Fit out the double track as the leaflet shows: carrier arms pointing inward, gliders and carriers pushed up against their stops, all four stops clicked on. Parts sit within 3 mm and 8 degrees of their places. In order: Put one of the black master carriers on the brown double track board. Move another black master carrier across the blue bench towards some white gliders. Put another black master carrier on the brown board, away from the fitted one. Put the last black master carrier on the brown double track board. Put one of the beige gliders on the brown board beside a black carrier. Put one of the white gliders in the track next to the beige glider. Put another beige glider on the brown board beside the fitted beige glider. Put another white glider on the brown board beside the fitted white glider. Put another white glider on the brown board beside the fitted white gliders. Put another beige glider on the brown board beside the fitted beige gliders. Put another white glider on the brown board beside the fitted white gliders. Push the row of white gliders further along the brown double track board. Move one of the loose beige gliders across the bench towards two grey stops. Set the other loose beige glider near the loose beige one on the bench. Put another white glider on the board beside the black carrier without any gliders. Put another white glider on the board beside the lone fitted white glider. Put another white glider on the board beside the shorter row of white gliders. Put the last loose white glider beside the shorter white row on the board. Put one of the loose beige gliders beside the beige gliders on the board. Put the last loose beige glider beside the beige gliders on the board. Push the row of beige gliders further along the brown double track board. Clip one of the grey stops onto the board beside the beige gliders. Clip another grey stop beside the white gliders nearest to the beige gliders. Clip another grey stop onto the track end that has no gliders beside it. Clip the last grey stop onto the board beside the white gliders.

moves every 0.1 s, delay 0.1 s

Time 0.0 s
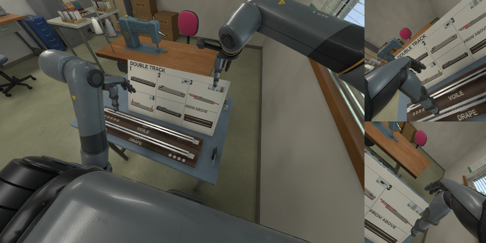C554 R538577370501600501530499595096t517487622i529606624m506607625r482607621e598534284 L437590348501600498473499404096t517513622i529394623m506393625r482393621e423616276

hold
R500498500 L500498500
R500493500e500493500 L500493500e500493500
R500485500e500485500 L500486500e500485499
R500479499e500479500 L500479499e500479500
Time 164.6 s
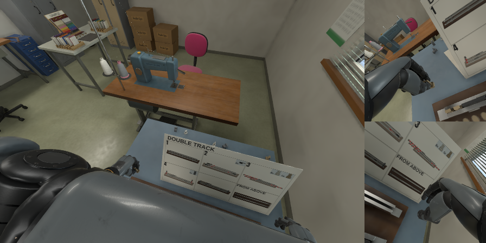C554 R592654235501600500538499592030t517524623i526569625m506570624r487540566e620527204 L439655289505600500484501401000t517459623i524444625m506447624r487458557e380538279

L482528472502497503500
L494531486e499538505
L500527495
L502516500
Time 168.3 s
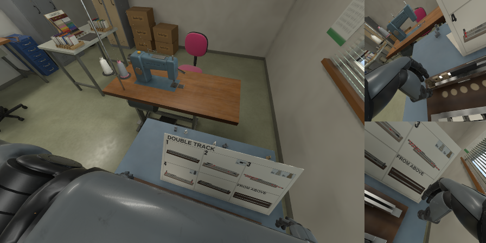C554 R592653236501600500538499592030t517524623i526569625m506570624r487540566e620526205 L431670277503600502494503400029t517476623i526430625m506431625r487460566e380557279

L491503512497519502500
L498505517498511501500
L503506516
L503505511
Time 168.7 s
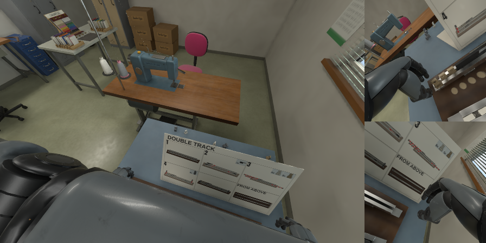C554 R593653236501600500538499592030t517524623i526569625m506570624r487540566e620526205 L429671283501600498472499404029t517476623i526430625m506431625r487460566e380549280

L502503505
hold
L500500500
hold
hold
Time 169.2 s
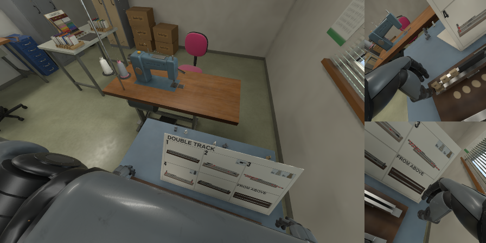C554 R593653236501600500538499592030t517524623i526569625m506570624r487540566e620526205 L429672285501600498472498404029t517476623i526430625m506431625r487460566e380550281

L501500500
L503500499
L505500498
L505500498
L504500499
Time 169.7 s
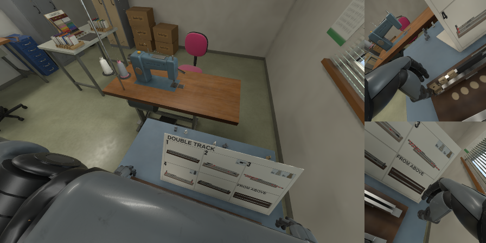C554 R593653236501600500538499592030t517524623i526569625m506570624r487540566e620526205 L431672285501600498472498404029t517476623i526430625m506431625r487460566e380551281

L504500499
L505500498
L505500498
L505500498
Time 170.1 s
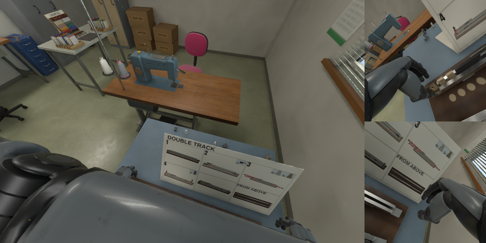C554 R593653235501600500538499592030t517524623i526569625m506570624r487540566e620526204 L433672284501600498472498404029t517476623i526430625m506431625r487460566e380552281

L505500499
L505500499
L505500498
L505501498
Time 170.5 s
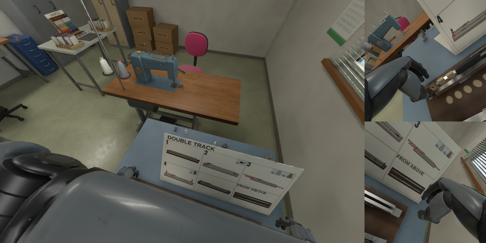C554 R592653235501600500538499592030t517524623i526569625m506570624r487540566e620526205 L435672283501600498472498404029t517476623i526430625m506431625r487460566e380554281

L505500498
L504500499
L502500499
hold
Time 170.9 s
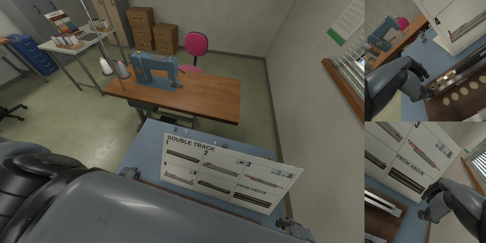C554 R592653236501600500538499592030t517524623i526569625m506570624r487540566e620526205 L437673283501600498472498404029t517476623i526430625m506431625r487460566e380555281

hold
L498490501
L497479503500501500500
L498468510499506500500
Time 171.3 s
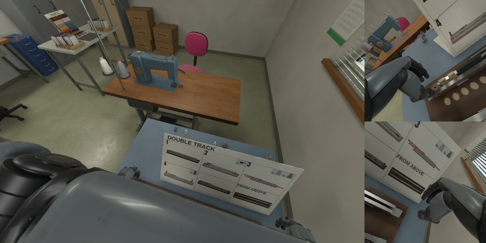C554 R593653235501600500538499592030t517524623i526569625m506570624r487540566e620526204 L436670283501600498472498404029t517476623i526430625m506431625r487460566e380554281

L501463519498513501500
L508472530497521501500
L516488537496528501500
L521497541495531502500
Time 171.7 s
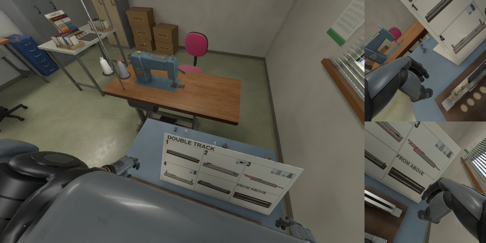C554 R592653236501600500538499592030t517524623i526569625m506570624r487540566e620526205 L438657293498600495450495413029t517476623i526430625m506431625r487460566e380535277

L522500541496530502500
L523500537498527501500e504511520
L522499532499524500500e504513521
Re500500498 L524499532500523499500e502520515
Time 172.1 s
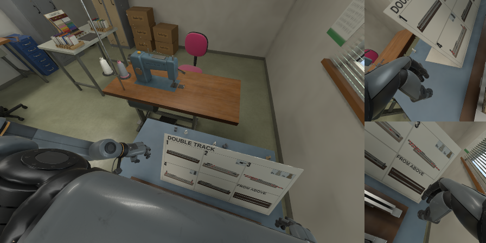C554 R593654235501600500538499592030t517524623i526569625m506570624r487540566e620527204 L448658309493599492419489443029t517476623i526430625m506431625r487460566e382537281

L530498537500525497500e502531513
L537496544500528495500e506539520
L542496548500529493500
L543498547500529493500
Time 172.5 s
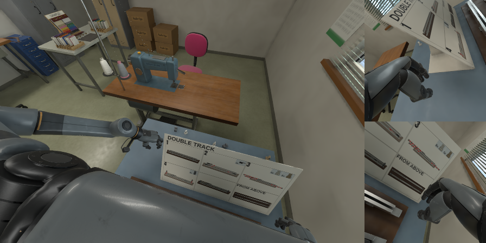C554 R593653236501600500538499592030t517524623i526569625m506570624r487540566e620526204 L465657329496600495401495484029t517476623i526430625m506431625r487460566e385554292

L544499544500530494500
L542500538500530496500
L541500533500531497500
L539500530501531499500
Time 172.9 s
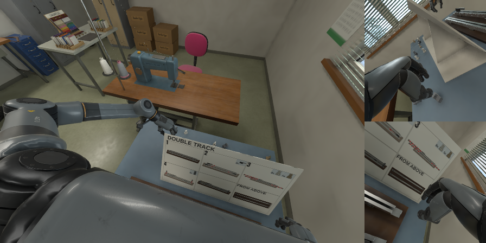C554 R592653235501600500538499592030t517524623i526569625m506570624r487540566e620526204 L481657344501600495403502523029t517476623i526430625m506431625r487460566e396567304

L539500528502531500500
L539501526503531501500
L537502524503530501500
L535504522503529501500
